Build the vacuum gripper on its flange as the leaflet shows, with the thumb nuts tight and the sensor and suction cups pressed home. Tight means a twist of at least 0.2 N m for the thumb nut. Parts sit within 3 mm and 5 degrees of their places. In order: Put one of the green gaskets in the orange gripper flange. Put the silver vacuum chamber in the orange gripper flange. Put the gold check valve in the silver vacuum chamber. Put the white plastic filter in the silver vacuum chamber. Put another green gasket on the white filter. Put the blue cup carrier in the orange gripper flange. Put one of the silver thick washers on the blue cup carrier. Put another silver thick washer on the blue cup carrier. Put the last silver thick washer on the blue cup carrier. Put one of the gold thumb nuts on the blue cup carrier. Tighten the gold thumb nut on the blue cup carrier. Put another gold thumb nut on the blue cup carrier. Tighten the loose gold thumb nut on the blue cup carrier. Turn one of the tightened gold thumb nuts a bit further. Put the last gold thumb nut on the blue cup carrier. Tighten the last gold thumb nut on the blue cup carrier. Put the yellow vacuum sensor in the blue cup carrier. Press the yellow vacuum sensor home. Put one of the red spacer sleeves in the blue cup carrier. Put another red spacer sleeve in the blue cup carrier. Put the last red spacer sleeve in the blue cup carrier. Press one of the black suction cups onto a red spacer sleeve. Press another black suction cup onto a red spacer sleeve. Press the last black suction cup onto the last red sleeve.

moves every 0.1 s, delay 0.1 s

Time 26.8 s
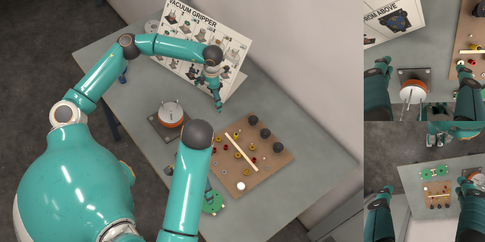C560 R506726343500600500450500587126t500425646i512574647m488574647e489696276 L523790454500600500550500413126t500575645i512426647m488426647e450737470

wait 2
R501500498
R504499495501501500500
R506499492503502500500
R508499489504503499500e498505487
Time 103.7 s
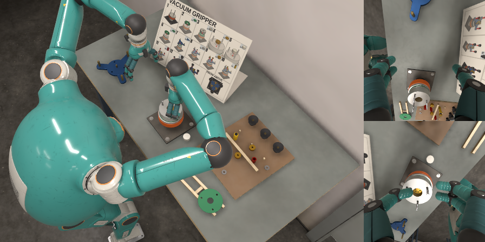C560 R494782432500600501461501408041t500470629i512528631m488528631e522730363 L458779480500600500577500564116t500567645i512434647m488434646e398725525

R513504484500518500500e502497480
R513505485500517500500
R512507487500517500500
R510511489500515500500
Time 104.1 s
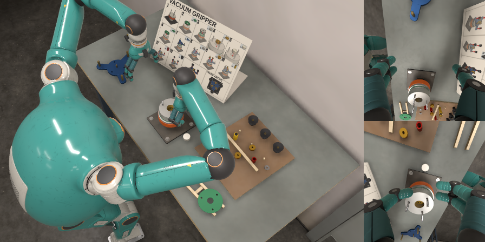C560 R500784425500600501438501421041t500470629i512528631m488528631e523730355 L458779480500600500577500564116t500567645i512434647m488434646e398726525

R507524492499510500500
R504535496
R501540500500500500500
R499540501
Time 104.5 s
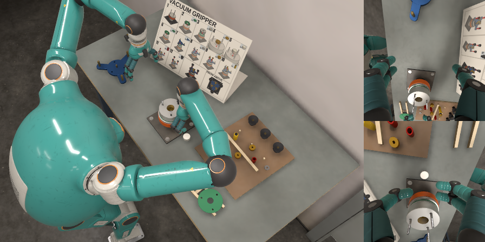C560 R502795423500600500429500429041t500470630i512528631m488528631e524734351 L458779480500600500577500564116t500567645i512434647m488434646e398726525

R498536501
R499533501
R499526502e501510503
R500518501
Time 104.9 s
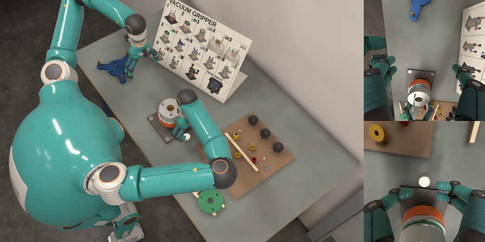C560 R502809423500600500430500429041t500470630i512528631m488528631e526743352 L458779480500600500577500564116t500567645i512434647m488434646e398726525

R500509500
hold
hold
hold
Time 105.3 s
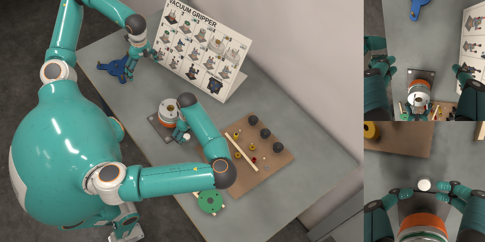C560 R502814423500600500430500429041t500470630i512528631m488528631e526745353 L458779480500600500577500564116t500567645i512434647m488434646e398725525

R500505500
R500510500
R500513500
R501512500
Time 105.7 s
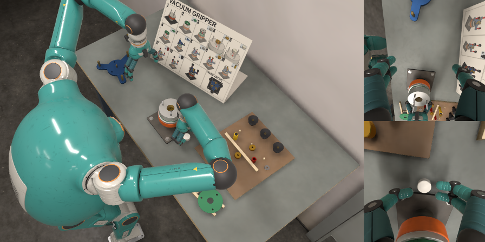C560 R502817423500600500430500429041t500470630i512528631m488528631e526746353 L458779480500600500577500564116t500567645i512434647m488434646e398725525

R501511500
R500510500
R500507500
hold
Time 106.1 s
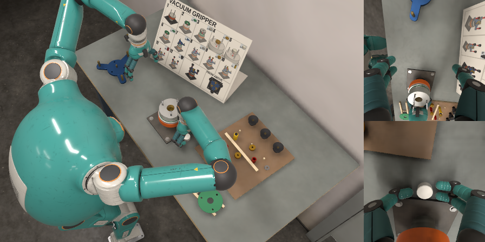C560 R502821423500600501430501429041t500470630i512528631m488528631e526749353 L458779480500600500577500564116t500567645i512434647m488434646e398725525

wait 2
Rt500507500i500495500m500495500
hold
Ri500495500m500495500
Ri500495500m500495500
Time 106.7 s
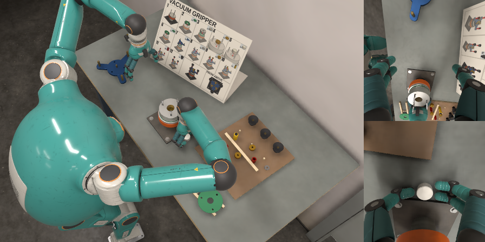C560 R502822423500600501430501429036t500473630i512526631m488526631e526749353 L458779480500600500577500564116t500567645i512434647m488434646e398725525

Ri500495500m500495500
Rt500501500i500495500m500495500
Rt500502500i500495500m500495500
Rt500503500i500495500m500495500
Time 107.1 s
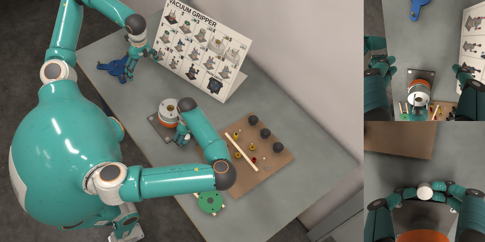C560 R502821423500600501430501429026t500478630i512520631m488520631e526749353 L458779480500600500577500564116t500567645i512434647m488434646e398725525

Rt500499500i500495500m500500499
Rt500500499i500499500m500499500
Rt500502499i500499499m500498499
Rt500503499
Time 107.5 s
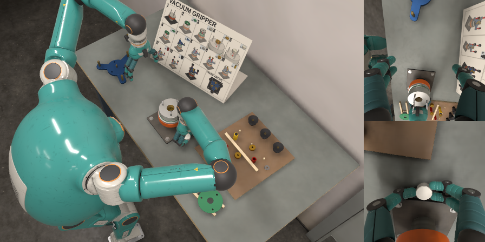C560 R502821423500600501430501429023t500477630i512516631m488518631e526749353 L458779480500600500577500564116t500567645i512434647m488434646e398725525

Rt500503499i500499499m500497499
R500499500i500498499
R500497500
R500495500
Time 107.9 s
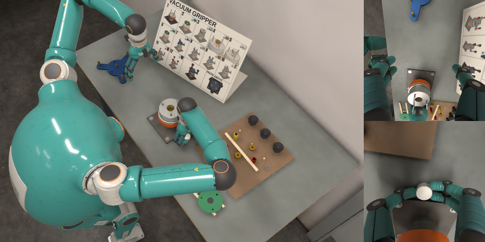C560 R502821423500600501430501429022t500478630i512517631m488518631e526749353 L458779480500600500577500564116t500567645i512434647m488434646e398725525

R500494500
R500493500
R501492500
R501492499
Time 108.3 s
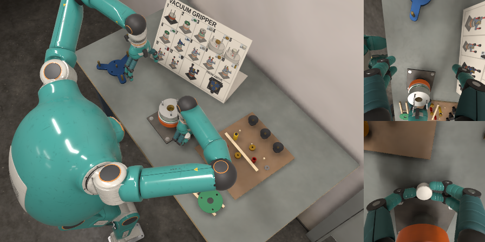C560 R502819423500600501430501429022t500478629i512517631m488518631e526748353 L458779480500600500577500564116t500567645i512434647m488434646e398725525

R500493499
R500495499
R500497500
R500498500
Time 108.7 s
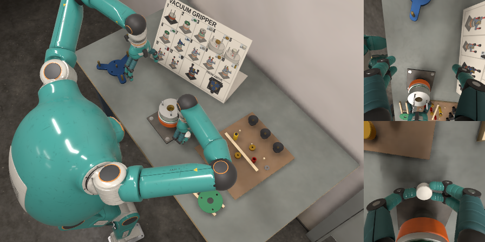C560 R502816423500600501430501429022t500478629i512517631m488518631e526746352 L458779480500600500577500564116t500567645i512434647m488434646e398725525

hold
hold
hold
R500491500
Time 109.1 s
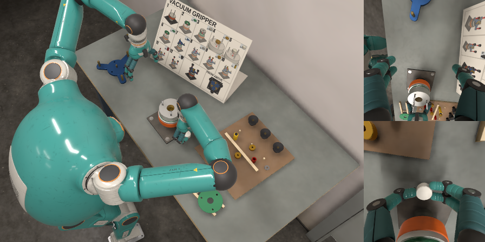C560 R502815423500600501430501429022t500478629i512517631m488518631e526746352 L458779480500600500577500564116t500567645i512434647m488434646e398725525

R500481500
R500472501499499501500
R500468501499498501500
R501466500
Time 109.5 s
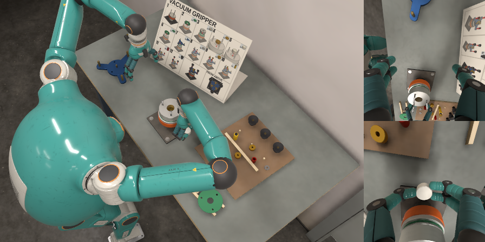C560 R502806423500600500430500428022t500478629i512517631m488518631e526742352 L458779480500600500577500564116t500567645i512434647m488434646e398725525

R501465499500499500500e496480497
R501465499500498500500
R500466500500498500500
R498468502500497500500
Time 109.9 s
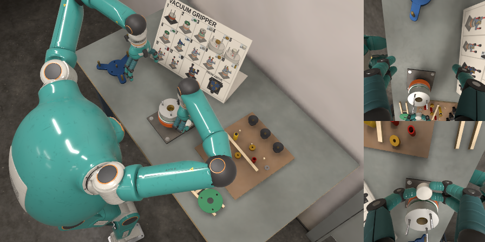C560 R502792423500600500432500427022t500478629i512516631m488518631e524735351 L458779480500600500577500564116t500567645i512434647m488434646e398725525

R496472504499494500500
R492483509499489500500
R489493513500484500500
R488498514500482501500
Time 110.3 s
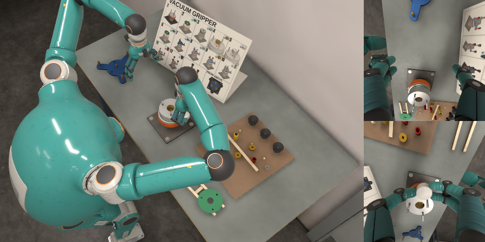C560 R500782425500600500442499419022t500478629i512516631m488518631e523730353 L458779480500600500577500564116t500567645i512434647m488434646e398725525

R488499515500482500500
R487500515500482500500
R487499515501483500500
R487500515501483500500
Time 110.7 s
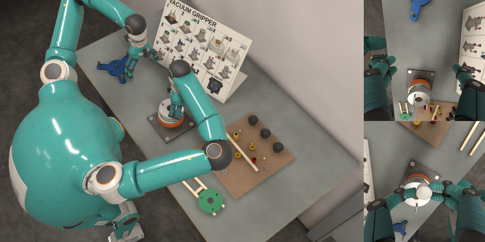C560 R494781432499600499466499406022t500478629i512516631m488518631e522731362 L458779480500600500577500564116t500567645i512434647m488434646e398725525

R488500515500482500500e495499518
R488500515500482500500 Le500500500
R488500514501482500500e495500517
R490505511500484501500 L499502501500500501500
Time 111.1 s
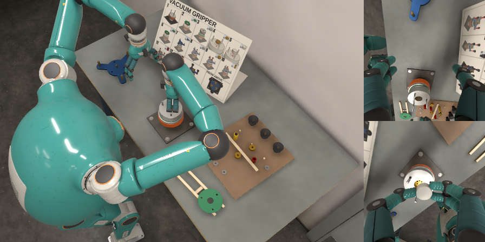C560 R489782438499600500492500400022t500478629i512516631m488518631e520730369 L458780480500600500577500564116t500567645i512434647m488434646e398724525

R493498510501488500500 L501496500
R495508506500493500500
R497509504
R498507502
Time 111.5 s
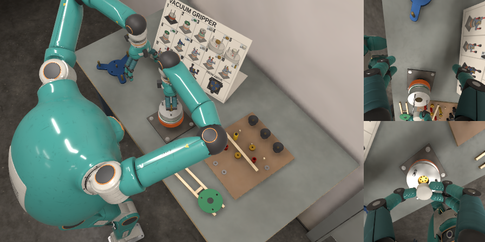C560 R486783442500600500507500400022t500478629i512516631m488518631e519732374 L458779480500600500577500564116t500567645i512434647m488434646e398724525

hold
hold
hold
R500501499500501501500
R500503499501502501500
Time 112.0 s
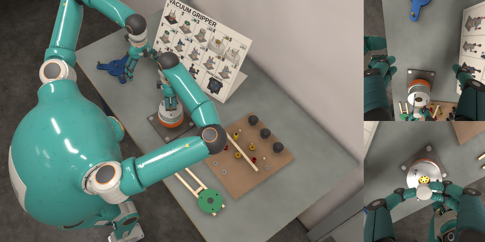C560 R486784442499600500507500400022t500478629i512516631m488518631e519733375 L458779480500600500577500564116t500567645i512434647m488434646e398724525

R500505500501502501500
R500506500501502501500
R500507500501502501500
R500507500
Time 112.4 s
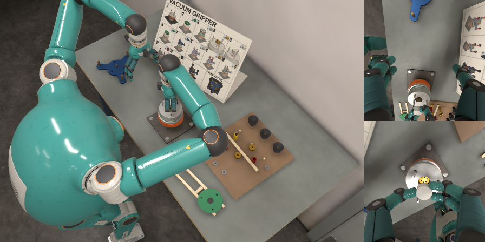C560 R486787442498600502504502400022t500478629i512516631m488518631e520734374 L458779480500600500577500564116t500567645i512434647m488434646e398724525

R500507500
R500508500
R500508500
R500507500
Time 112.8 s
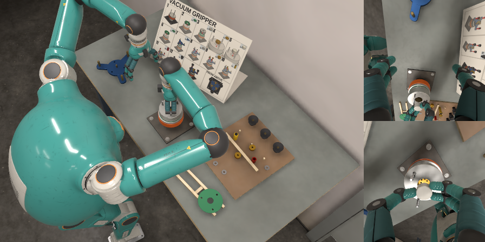C560 R486790442497600502503502400022t500478629i512516631m488518631e520736374 L458779480500600500577500564116t500567645i512434647m488434646e398724525

R500506500
R500506500
R500505500
R500504500
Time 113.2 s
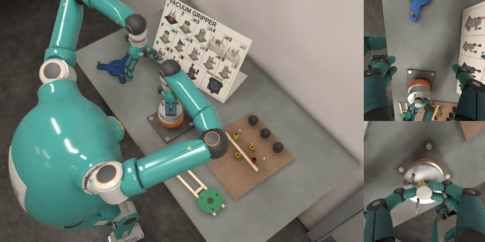C560 R486793442497600502503502400022t500478629i512516631m488518631e521738374 L458779480500600500577500564116t500567645i512434647m488434646e398724525

hold
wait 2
R500501500
R500502500
R500503500
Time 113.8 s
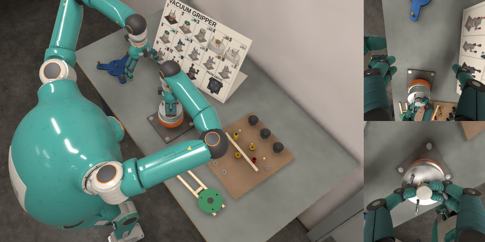C560 R486793442498600502503502400022t500478629i512516631m488518631e521738374 L458779480500600500577500564116t500567645i512434647m488434646e398724525

R500503500
hold
hold
Rt500501500
